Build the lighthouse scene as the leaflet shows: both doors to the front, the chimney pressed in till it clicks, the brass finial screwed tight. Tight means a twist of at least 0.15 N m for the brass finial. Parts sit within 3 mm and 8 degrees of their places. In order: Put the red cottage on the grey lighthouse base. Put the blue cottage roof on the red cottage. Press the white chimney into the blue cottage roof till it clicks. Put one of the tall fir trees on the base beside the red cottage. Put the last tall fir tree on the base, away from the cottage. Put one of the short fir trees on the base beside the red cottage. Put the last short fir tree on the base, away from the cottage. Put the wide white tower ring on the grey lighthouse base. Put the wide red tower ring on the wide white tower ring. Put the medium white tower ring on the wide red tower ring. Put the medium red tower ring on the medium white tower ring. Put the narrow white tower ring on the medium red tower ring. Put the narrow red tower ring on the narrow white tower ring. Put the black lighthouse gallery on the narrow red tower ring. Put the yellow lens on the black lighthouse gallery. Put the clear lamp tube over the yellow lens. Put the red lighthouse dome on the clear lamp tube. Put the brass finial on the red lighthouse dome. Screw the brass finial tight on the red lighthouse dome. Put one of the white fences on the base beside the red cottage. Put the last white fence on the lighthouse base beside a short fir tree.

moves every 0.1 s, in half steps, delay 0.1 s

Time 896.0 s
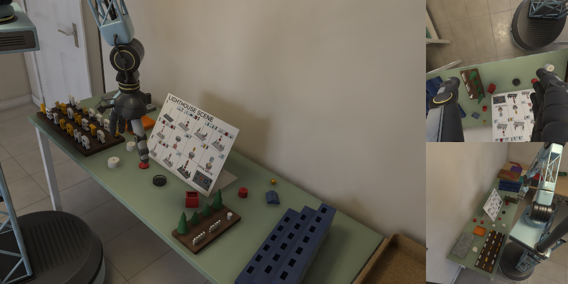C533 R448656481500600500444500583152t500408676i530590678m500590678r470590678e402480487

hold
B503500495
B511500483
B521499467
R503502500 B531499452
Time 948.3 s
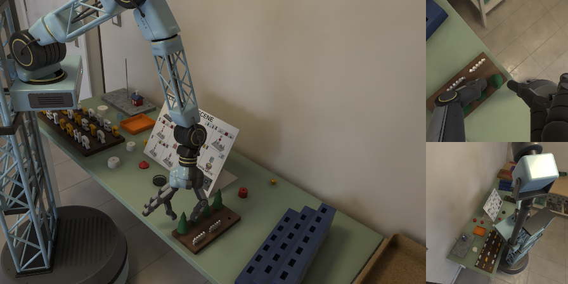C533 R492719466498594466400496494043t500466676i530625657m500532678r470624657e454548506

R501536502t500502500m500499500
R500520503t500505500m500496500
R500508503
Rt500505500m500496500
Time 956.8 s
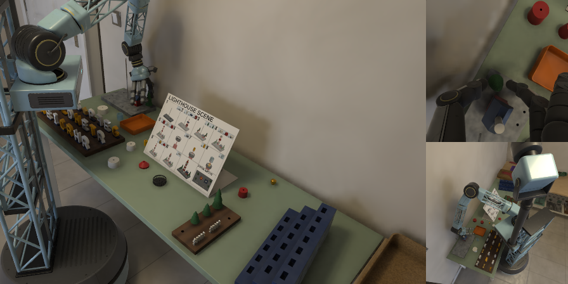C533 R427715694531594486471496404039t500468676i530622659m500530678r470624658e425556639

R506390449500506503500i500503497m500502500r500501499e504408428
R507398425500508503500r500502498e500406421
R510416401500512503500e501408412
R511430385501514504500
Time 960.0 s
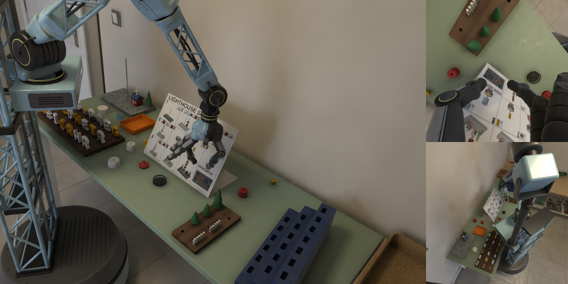C533 R508698517495600498401496513043t500466676i530622659m500532678r470623659e443534504

R564540412503522497500
R549550431502516499500
R531550460500510497500
R516542481
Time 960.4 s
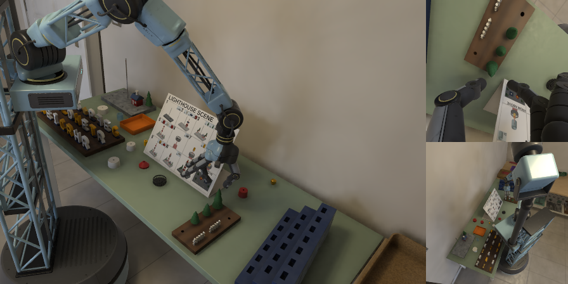C533 R521708499496600502404495527043t500466676i530622659m500532678r470623659e448552491

R506526495
R501510502499500498500
hold
hold
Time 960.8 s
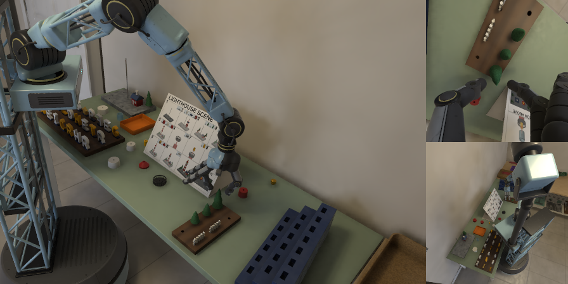C533 R522711499497600501404496528043t500466676i530622659m500532678r470623659e450554491

R500518500
R500538500
R499552498
R499552498
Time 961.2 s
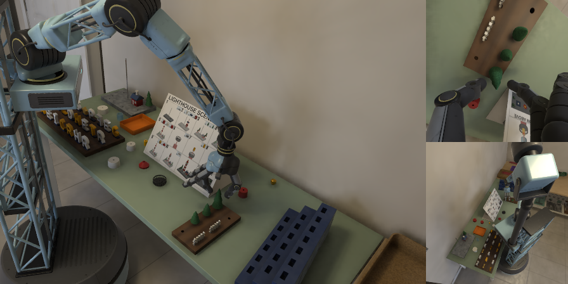C533 R522718499496600501404496528043t500466676i530622659m500532678r470623659e452559491

R499546498
R500536500t500502500i500502498m500498500r500502498
R500520500t500505500m500495500
R500508500m500495500
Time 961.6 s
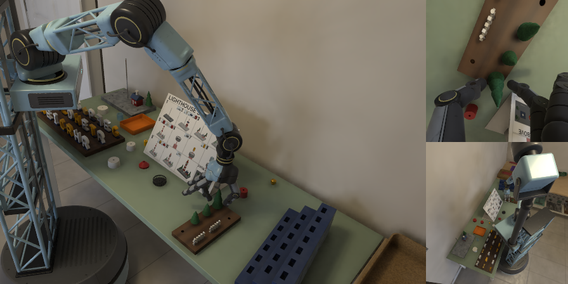C533 R522726498496600501404496528040t500467676i530621660m500530678r470622659e455564490

Rt500505500i500503497m500495500
Rt500505500m500495500
Rt500505500m500495500
Rt500505500m500495500
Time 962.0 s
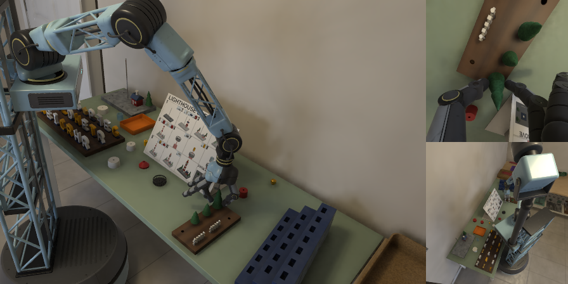C533 R522726498497600501404497528029t500473676i530621661m500525678r470622660e455564491

Rt500501500m500499500
Rt500503499i500503497m500494498r500502498
R500496500t500505498i500499501m500490496r500498502
R500478500t500506498i500495504r500493505
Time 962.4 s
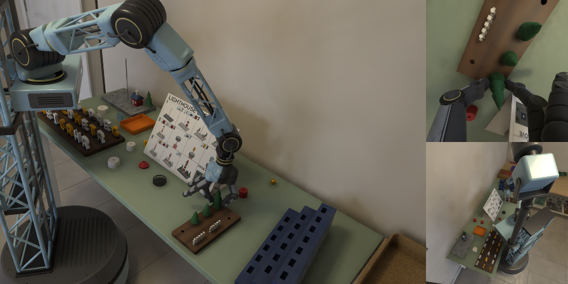C533 R522726498497600501404497528026t500474676i530619662m500523678r470621661e455564491

R497458505t500507498i500493506m500491497r500491507
R479438531i500492506r500492506
R458428558i500493505r500496503e477418538
R437432583500498500500t500506498
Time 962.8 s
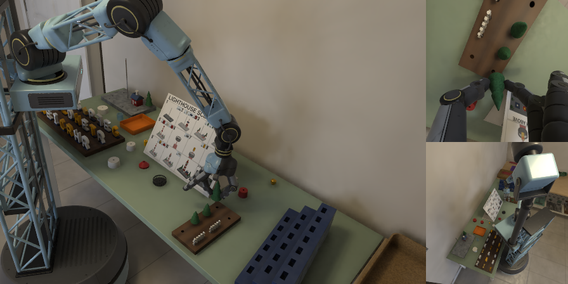C533 R518715504497600501404497528025t500474676i530610669m500522678r470608670e451552494

R422444599
R417456606501498502500
R418462610
R417466612500496503500i500502499r500499500
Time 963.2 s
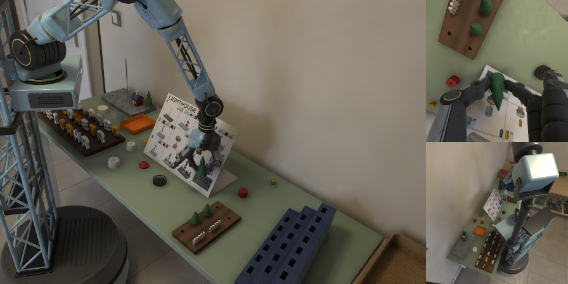C533 R501704526498600501404498527025t500475676i530606672m500522678r470609670e446535508

R417466612
R416464610
R417462609501498502500r500495503
R420464609501496502500r500493504
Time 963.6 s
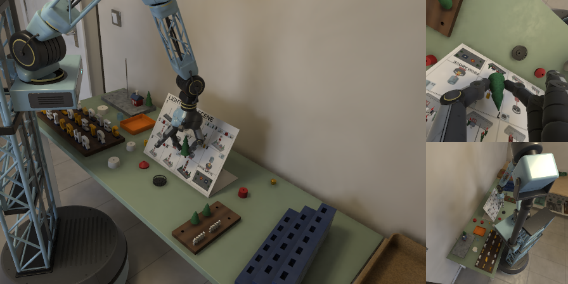C533 R483697548498600500403498525025t500475676i530608670m500522678r470607671e441522526

R424468611
R422470612500498503500e471460586
R421468613500496503500r500497501e467462587
R418466616e463464582
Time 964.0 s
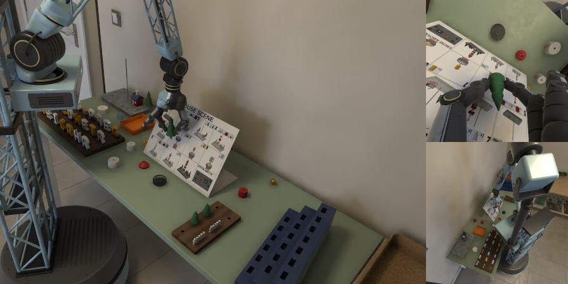C533 R466690572497600500403497523025t500475676i530608670m500522678r470600674e434513545

R421468616501496502500r500497501e460468577
R422468615r500496501e457470572
R425466615501496502500e457474566
R429466617e459478562
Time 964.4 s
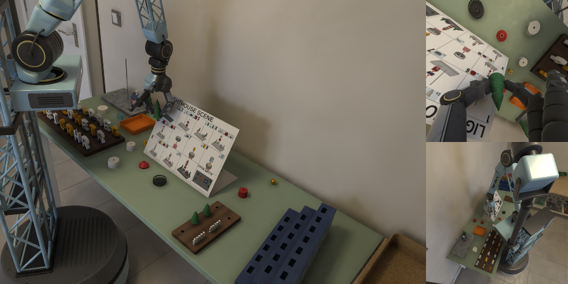C533 R449683596497600500402498521025t500475676i530608670m500522678r470595676e424506562

R432470620501496502500e460484561
R430470621e462486557
R429468620501498502500e462488554
R431468618501498502500e464490553
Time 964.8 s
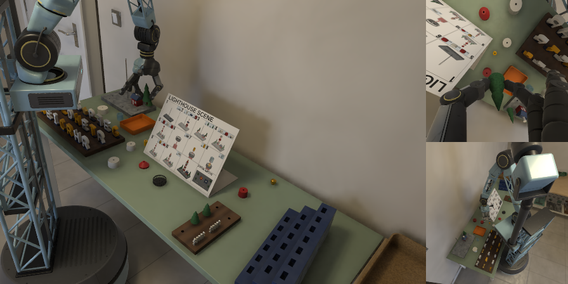C533 R434676621498600500402498519025t500475676i530608670m500522678r470595676e414503575

R430470621503496503500
R428472621
R426474622503496500500
R425476621
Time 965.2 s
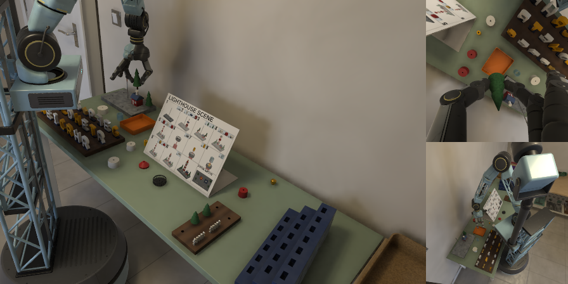C533 R418670646497600500401497517025t500475676i530608670m500522678r470595676e407502587

R426478619
R431480618501498502500
R432482620501496502500
R432486623
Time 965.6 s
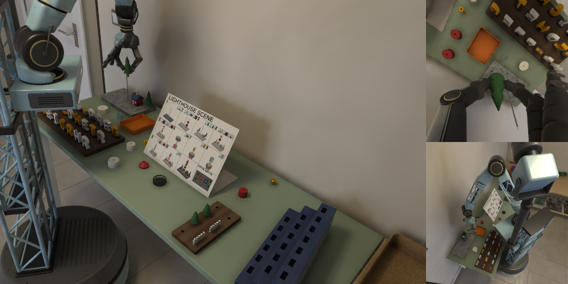C533 R402666671497600500401497515025t500475676i530608670m500522678r470595676e403505600

R434488626503496500500
R440488629e482534577
R448490632e483540578
R456500636501498502500e490552586
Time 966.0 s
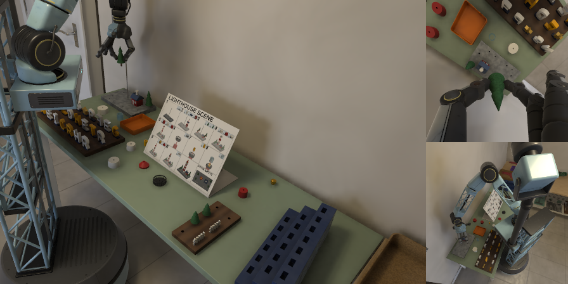C533 R389663698497600501401497513025t500475676i530608670m500522678r470595676e399513616

R465516634500496500500e496566590
R477548620e500578595
R487582601e502590594
R496612575e505594585
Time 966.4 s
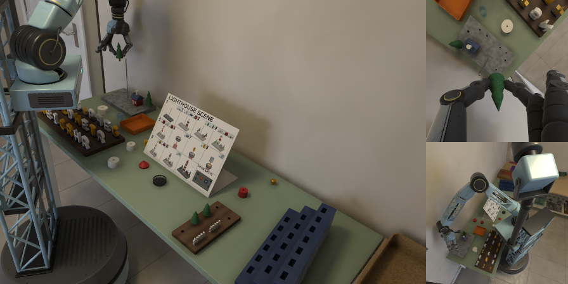C533 R383673723497600499401497512025t500475676i530608670m500522678r470595676e399529636

R502630551503498500500e506596577
R502638530
R500636518
R501620507
